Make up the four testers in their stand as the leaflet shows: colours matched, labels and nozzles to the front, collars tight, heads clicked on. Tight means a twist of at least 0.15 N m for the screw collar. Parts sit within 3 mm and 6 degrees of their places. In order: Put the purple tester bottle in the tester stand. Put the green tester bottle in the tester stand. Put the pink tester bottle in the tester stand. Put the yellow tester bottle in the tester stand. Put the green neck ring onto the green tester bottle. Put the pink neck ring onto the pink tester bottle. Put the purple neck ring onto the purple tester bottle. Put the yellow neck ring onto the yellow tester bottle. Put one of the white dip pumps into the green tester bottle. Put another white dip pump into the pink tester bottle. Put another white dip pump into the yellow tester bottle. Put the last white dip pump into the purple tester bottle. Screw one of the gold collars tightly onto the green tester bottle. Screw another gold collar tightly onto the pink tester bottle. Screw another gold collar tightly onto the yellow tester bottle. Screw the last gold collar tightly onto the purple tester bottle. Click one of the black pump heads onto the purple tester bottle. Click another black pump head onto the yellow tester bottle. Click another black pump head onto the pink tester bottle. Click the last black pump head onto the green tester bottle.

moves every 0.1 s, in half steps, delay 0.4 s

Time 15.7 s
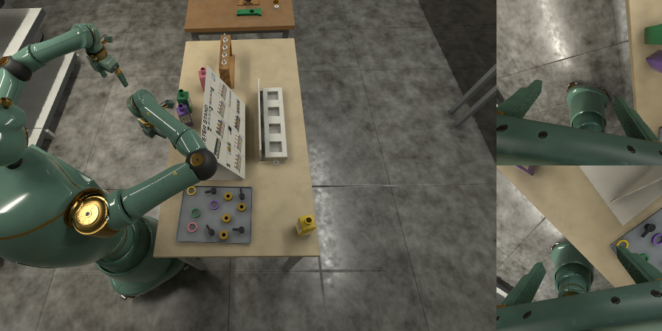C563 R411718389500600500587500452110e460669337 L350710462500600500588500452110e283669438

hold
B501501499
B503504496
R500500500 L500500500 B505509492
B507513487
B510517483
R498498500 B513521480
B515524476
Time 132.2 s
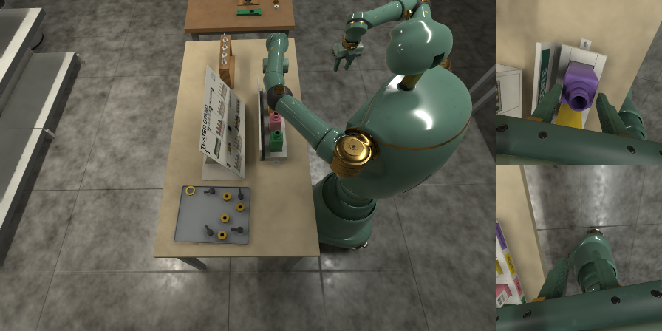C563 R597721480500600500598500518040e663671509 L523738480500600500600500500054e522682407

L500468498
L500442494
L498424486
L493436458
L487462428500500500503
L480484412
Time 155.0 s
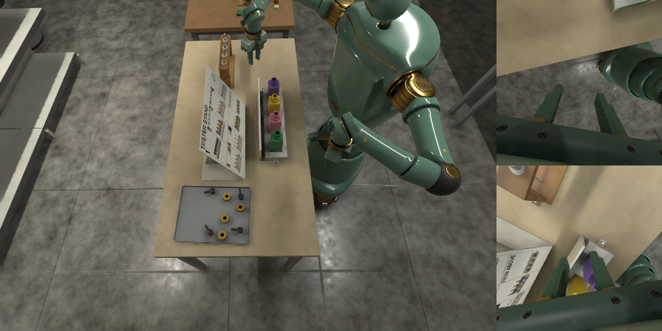C563 R499719497501600500575500566033e529672562 L566719363500600499544501590050e627673324

R445500529500536500500
R443500529500536500500
R439500527502536502500
R439502527502534502500
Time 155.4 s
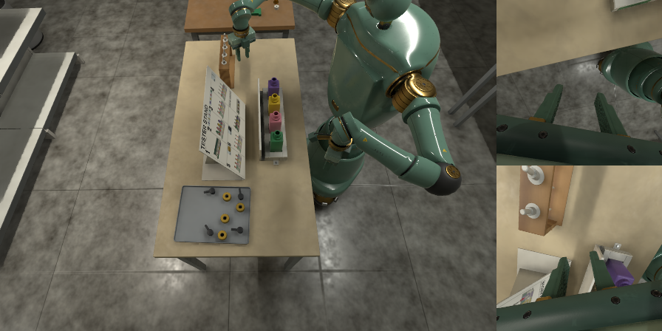C563 R486719503500600500590500544033e528672561 L566719363500600499544501590050e627673324

R441502525500532502500
R460506517500524502500
R478512510500512502500
R492514504
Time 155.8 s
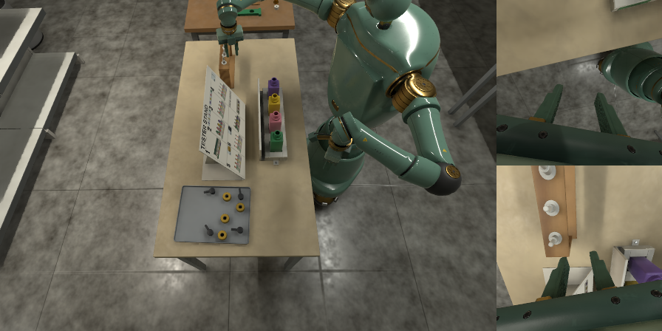C563 R473720509501600500599499517033e526672557 L566719363500600499544501590050e627673324

R500514502
R502510500
R500504500
hold
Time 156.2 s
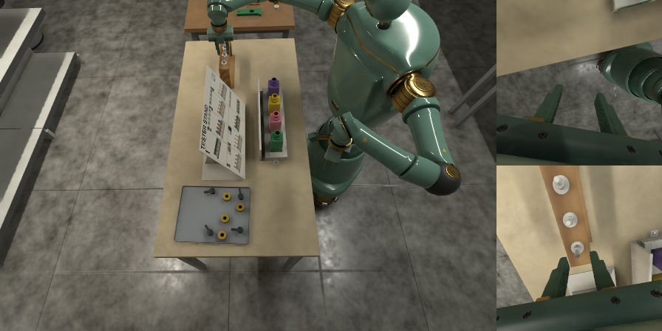C563 R464722513501600500600499499033e523673553 L566719363500600499544501590050e627673324

hold
R500504500
R500508500
R500514500
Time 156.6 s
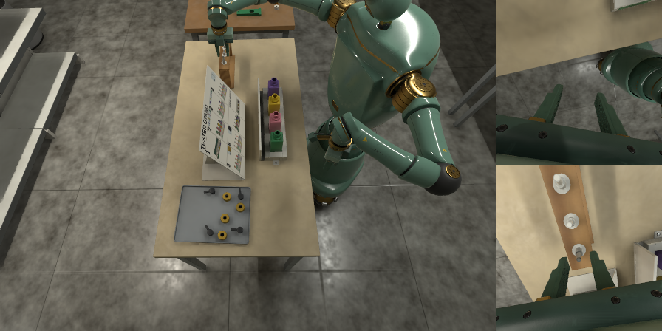C563 R463724513500600500600500499033e523674553 L566719363500600499544501590050e627673324

R500520500
R500522500
R500524500
R502524500
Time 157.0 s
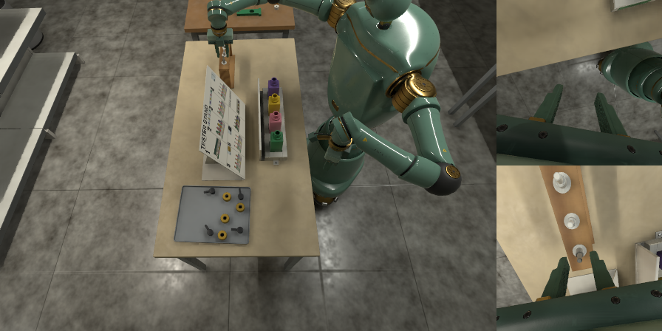C563 R463725513500600500600500499033e523675553 L566719363500600499544501590050e627673324

R502520500
R502514500
R500510500
hold
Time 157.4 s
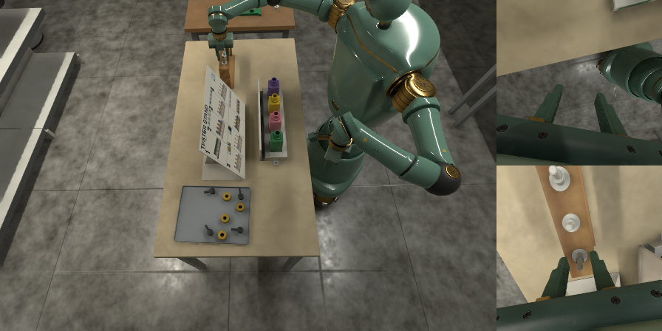C563 R463731513500600500600500499033e523677553 L566719363500600499544501590050e627673324

R500500500
hold
hold
R500498500500502500494
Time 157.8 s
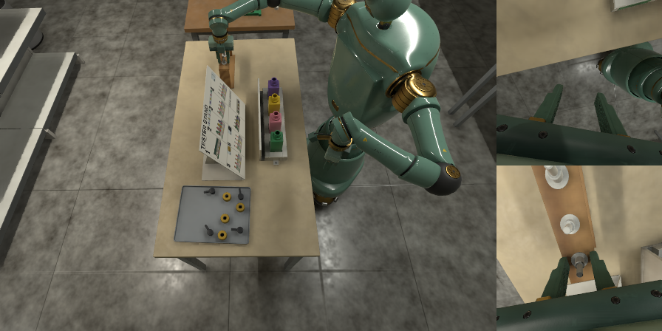C563 R463734513500600500600500499033e523679553 L566719363500600499544501590050e627673324

hold
R502500500500500500494
hold
R502498502500500500494
R500498502
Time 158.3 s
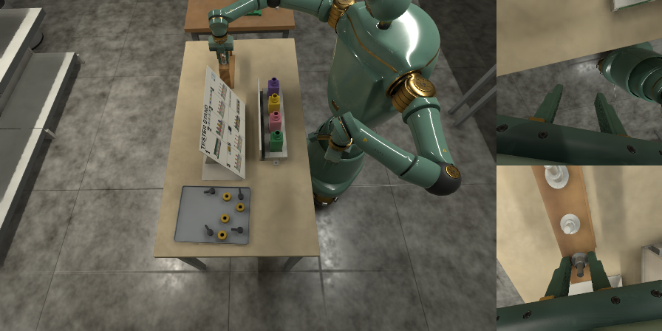C563 R463734513500600500600500499027e523679553 L566719363500600499544501590050e627673324

R500500500500500500495
hold
R500500500500500500496
hold
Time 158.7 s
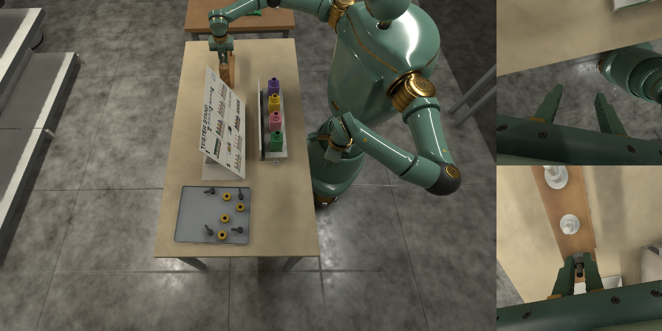C563 R463734513500600500600500499015e523679553 L566719363500600499544501590050e627673324

R500500500500500500496
R500500500500500500504
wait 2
R502494500
R502488498
R502478500
R502470500
R500468500
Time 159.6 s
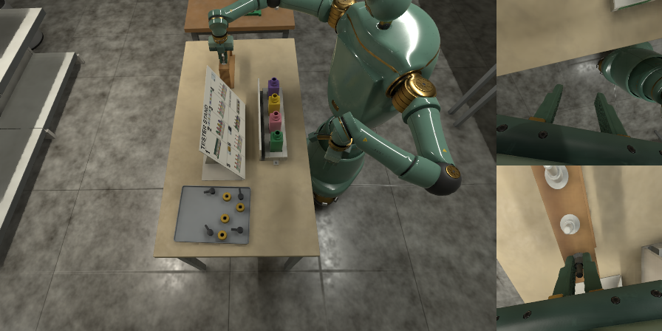C563 R463734513501600500600499499013e523679553 L566719363500600499544501590050e627673324

R498466500
R500456502
R500442502
R500432502
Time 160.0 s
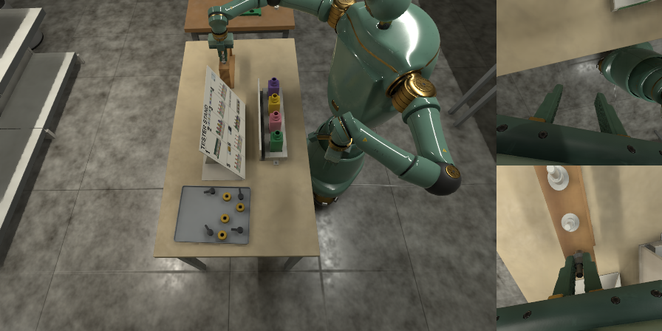C563 R463730513500600500600500499013e523677553 L566719363500600499544501590050e627673324

R500424500
R500424498
R504426498
R524434496
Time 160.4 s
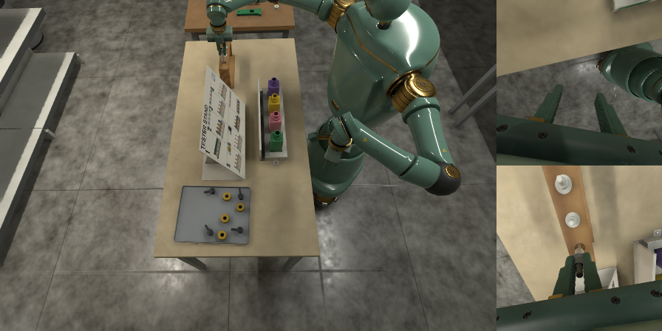C563 R463720513500600500600500499013e523672552 L566719363500600499544501590050e627673324

R548444489
R572468481
R591492476
R597500472
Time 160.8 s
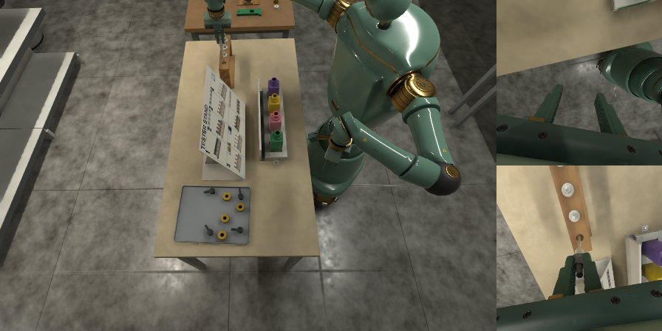C563 R463704513500600500600500499013e523663550 L566719363500600499544501590050e627673324

R595498464
R581496446
R567496427
R548500413e469506453 Le500502500
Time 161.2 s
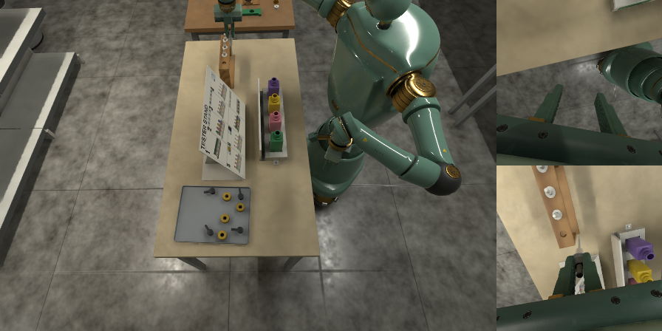C563 R477696509499600500600501499013e528661557 L566719363500600499544501590050e627673324

R532504403
R522504398
R518502398
R518500398
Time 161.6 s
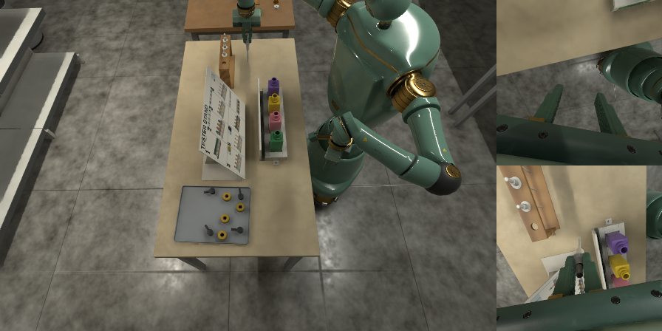C563 R495695497500600500600500499013e528661558 L566719363500600499544501590050e627673324

R520498400
R524498398
R524498398e486504406
R524498400
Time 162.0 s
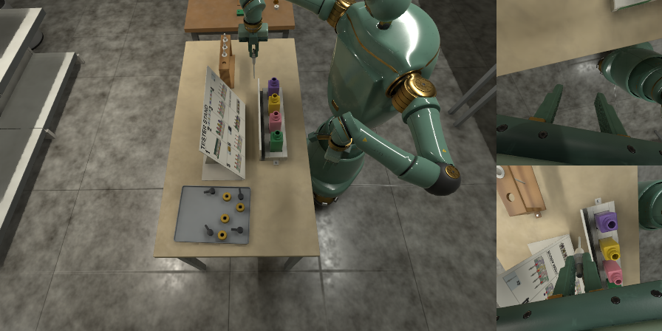C563 R500696476501600501600499499013e520662542 L566719363500600499544501590050e627673324

R524500400
R522500400
R520502398
R522502398
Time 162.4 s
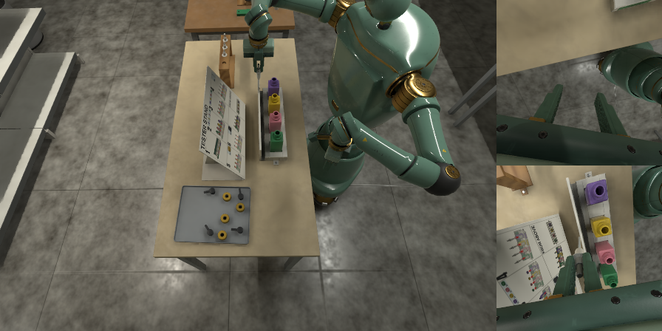C563 R505695454501600501600499499013e516661522 L566719363500600499544501590050e627673324

R526502402
R530500419
R531500433
R531502443e525508444
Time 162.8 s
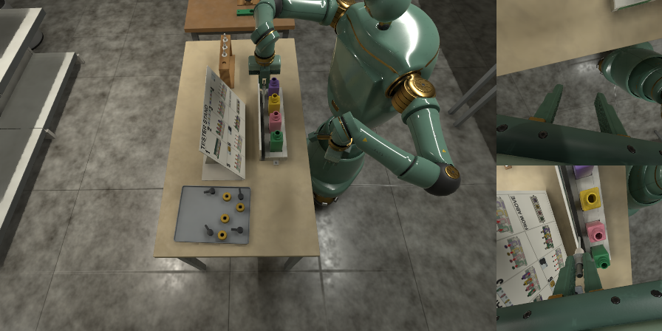C563 R510696432501600501600499499013e517659501 L566719363500600499544501590050e627673324

R531502451
R527502465
R518500480
R508498492
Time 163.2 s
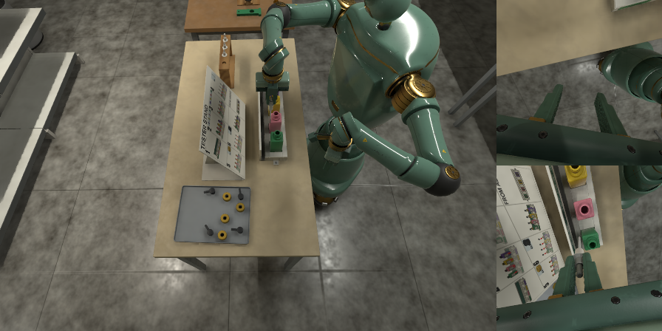C563 R516696413501600501600499499013e524658483 L566719362500600499544501590050e627673324

R504498498
hold
hold
hold
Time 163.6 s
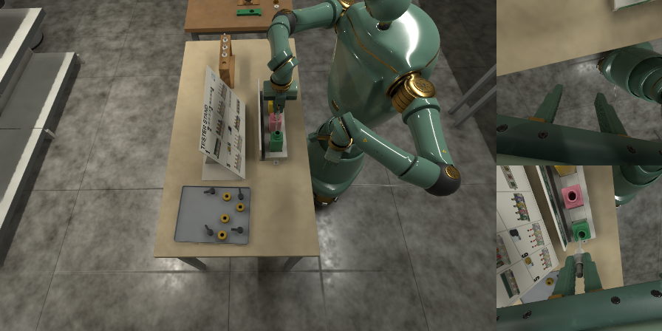C563 R521696405500600500600500499013e528659475 L566719362500600499544501590050e627673324

R502502502
R504506502
R506512502
R506518502
R506530502
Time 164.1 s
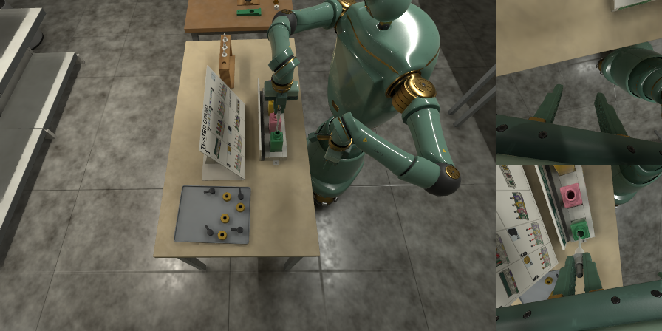C563 R522696405500600500600500499013e528659475 L566719362500600499544501590050e627673324

R504540502
R502544502
R500546502
R502544500
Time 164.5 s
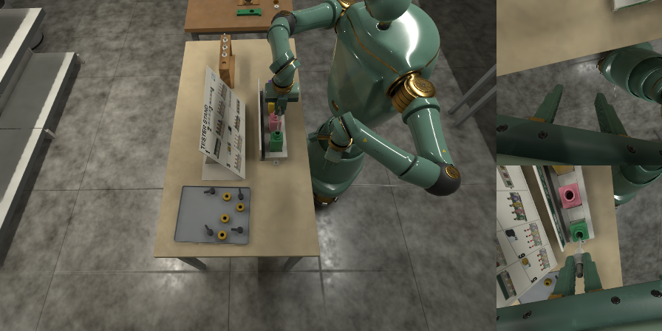C563 R523699405500600500600500499013e527661475 L566719362500600499544501590050e627673324

R502542498
R500542498
R500540500
R500528502e498526502
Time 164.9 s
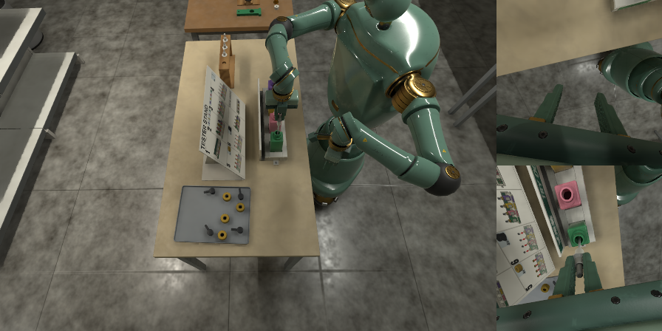C563 R523709405500600500600500499013e525667476 L566719362500600499544501590050e627673324

R500516502
R502506502
hold
hold
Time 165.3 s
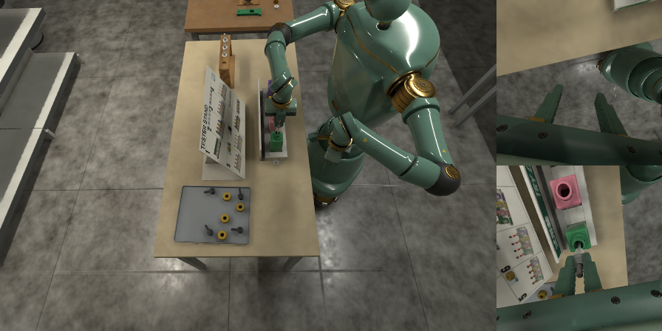C563 R523718405500600500600500499013e525674477 L566719362500600499544501590050e627673324

hold
R500500500
hold
R500504500
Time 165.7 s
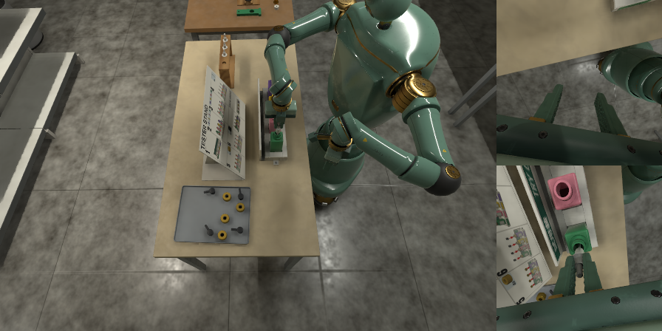C563 R523721405500600500600500499013e524676477 L566719363500600499544501590050e627673324

R498508502
R498514502
R500518502
R502522502
R502524502
R500522500
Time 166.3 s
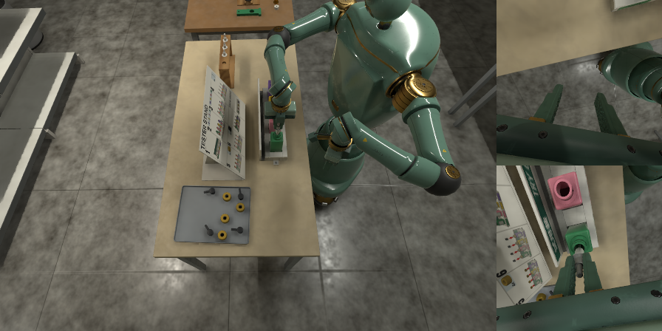C563 R523722405500600500600500499013e524677477 L566719362500600499544501590050e627673324

R500520500
R500514500
R500508500
hold
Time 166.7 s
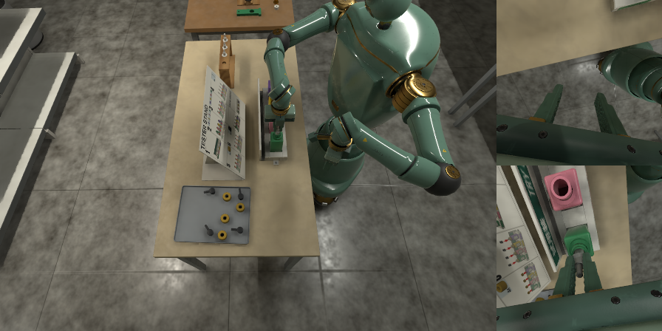C563 R523727405500600500600500499013e524680477 L566719363500600499544501590050e627673324

R502500500
hold
hold
hold
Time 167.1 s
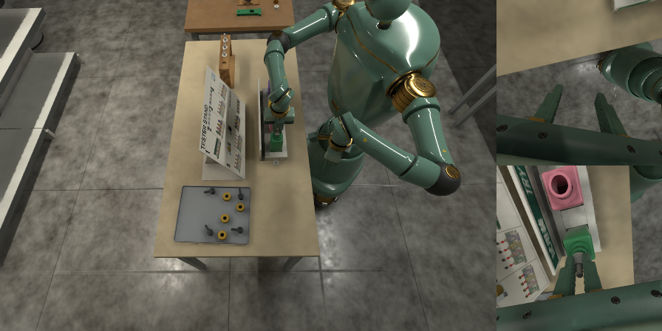C563 R523730405500600500600500499013e524682477 L566719363500600499544501590050e627673324

R502500502500500500519
hold
hold
R500498500
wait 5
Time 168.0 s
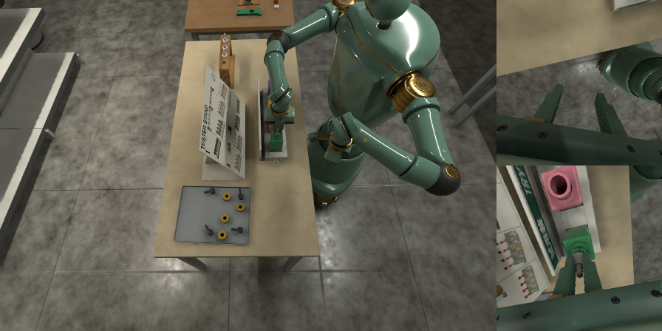C563 R523730405500600500600500499013e524682477 L566719363500600499544501590050e627673324

hold
R502484500
R504466500
R502444510
R495434526
R483456556e475480550
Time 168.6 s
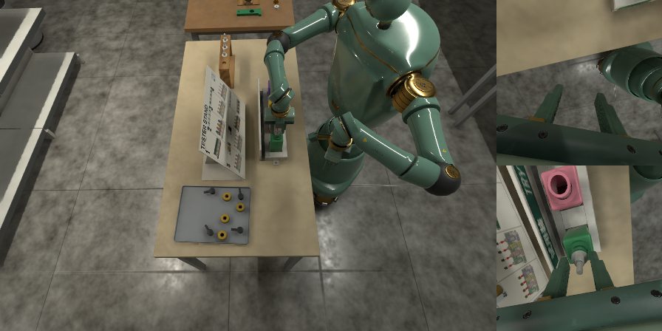C563 R523730405500600500600500499032e524682477 L566719362500600499544501590050e627673324

R474486584
R470502597
R472504601
R474502602
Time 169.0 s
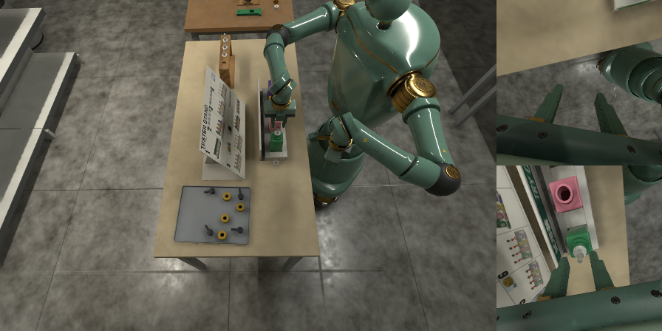C563 R523719408500600500600500499032e523675479 L566719362500600500544501590050e627673324

R474500600e486508594
R474498600
R474498602
R474500600
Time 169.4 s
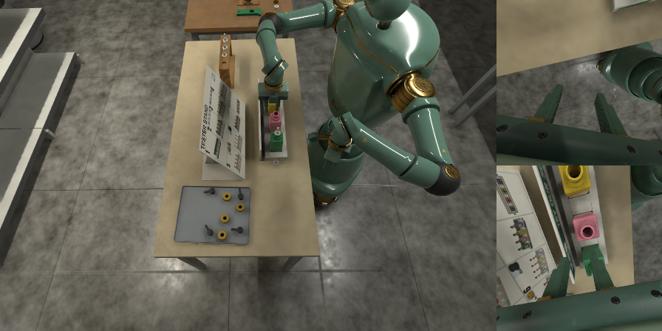C563 R516718427500600499600500499032e516675499 L566719363500600500544501590050e627673324

R474504596
R474506596
R474504598
R474502600
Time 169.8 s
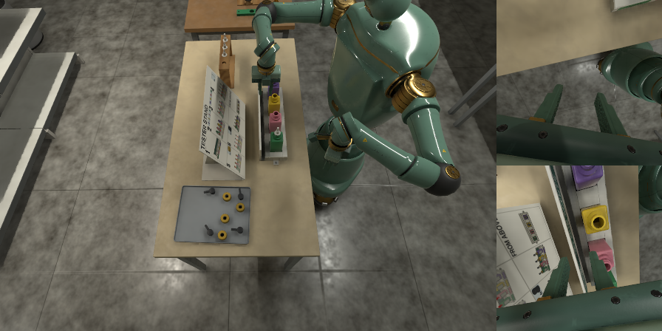C563 R511718449500600499600500499032e514676520 L566719362500600500544501590050e627673324

R474502598e532504579
R472500597
R470498597
R466496595
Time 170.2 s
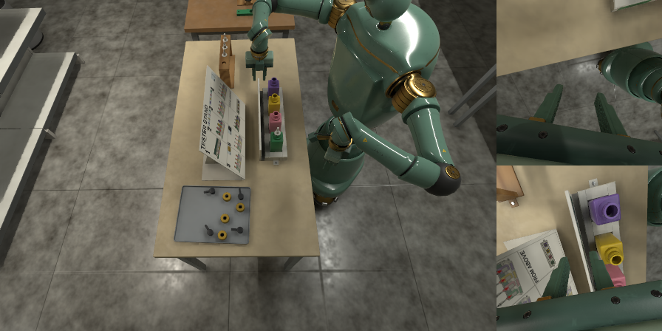C563 R505718470500600500600500499032e518676541 L566719362500600500544501590050e627673324

R458496591
R444498579
R433500571
R425502565
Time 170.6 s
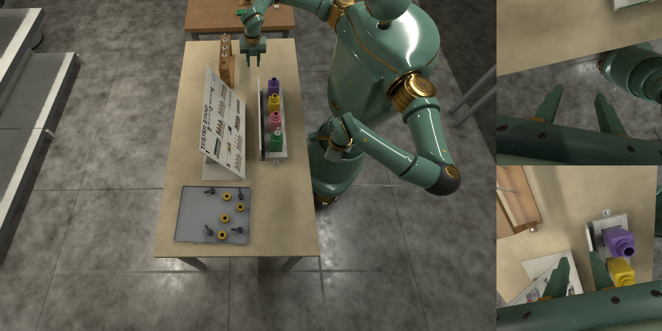C563 R498719492500600500600500499032e526676558 L566719363500600500544501590050e627673324

R421504562
R419504560
R423506554
R441516541
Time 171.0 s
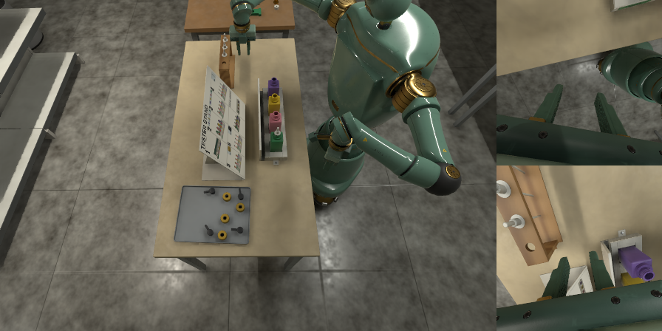C563 R486718510501600499600499499032e531674565 L566719363500600499544501590050e627673324

R463524527
R482528514
R494530502
R498530498
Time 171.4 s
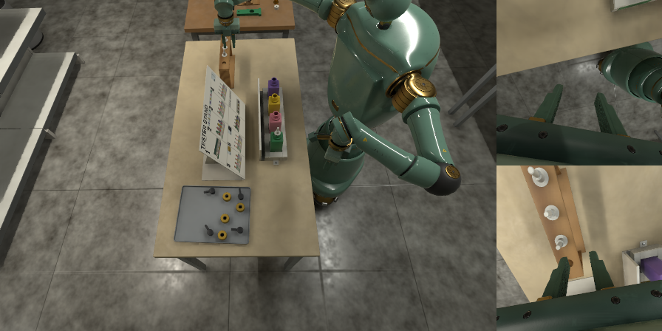C563 R469719523501600500600499499032e529673562 L566719363500600499544501590050e627673324

R498528498
R498528500
R500526500
R502518500
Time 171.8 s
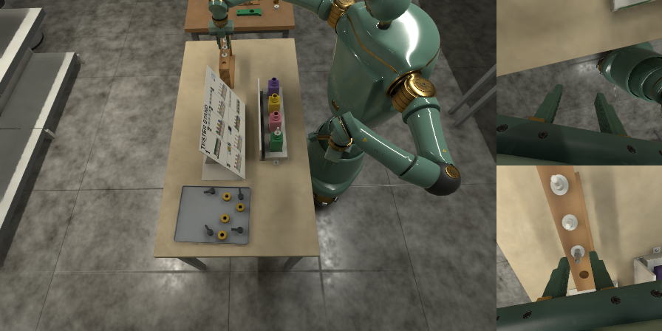C563 R464726527501600500600499499032e528676560 L566719363500600499544501590050e627673324

R502510500
hold
hold
R500500500
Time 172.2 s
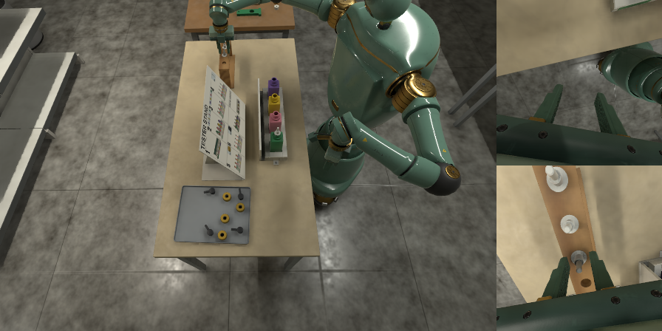C563 R464732527501600500600499499032e527679560 L566719363500600499544501590050e627673324

hold
hold
hold
R500498500
R498498498500500500494
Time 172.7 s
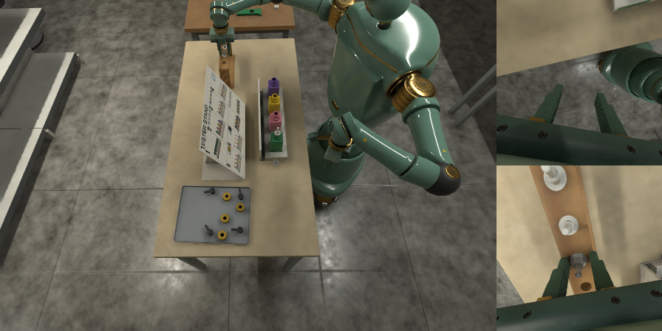C563 R464734527500600500600500499032e528679560 L566719363500600499544501590050e627673324

hold
R500500500500500500494
hold
R502498500500500502494
hold
R500498500500500500495
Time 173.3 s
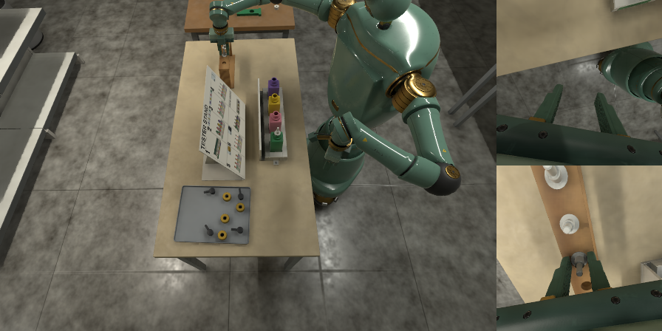C563 R463733526501600500600499499026e527679560 L566719363500600499544501590050e627673324

hold
R500500500500500500496
R502500500500500500504
hold
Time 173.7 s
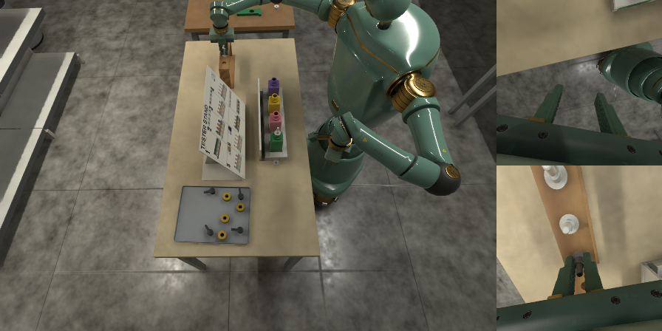C563 R463733526500600500600500499014e527679560 L566719363500600499544501590050e627673324

hold
hold
hold
hold
R500494502
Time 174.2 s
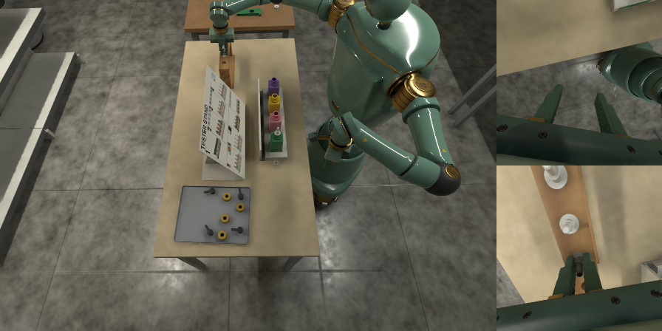C563 R463734526500600500600500499013e527679560 L566719363500600499544501590050e627673324

R500488502
R500480500
R500474498
R500470498
R502466500
R500456502
R500446502
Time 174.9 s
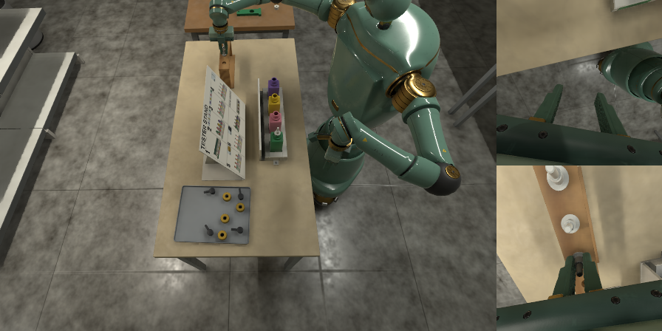C563 R463731527500600500600500499013e527678560 L566719363500600499544501590050e627673324

R498434500
R498424500
R500422500
R502424500
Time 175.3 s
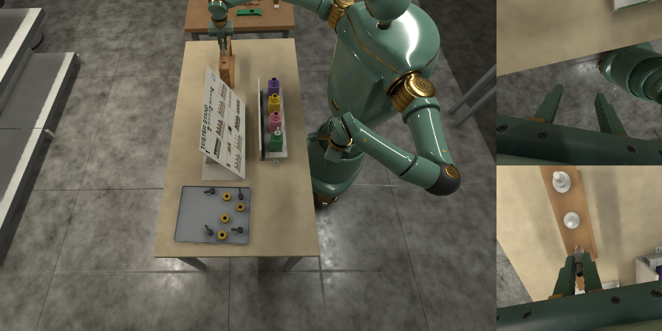C563 R463723526500600500600500499013e527675559 L566719363500600499544501590050e627673324

R512430492
R526440481
R551466463
R573490451
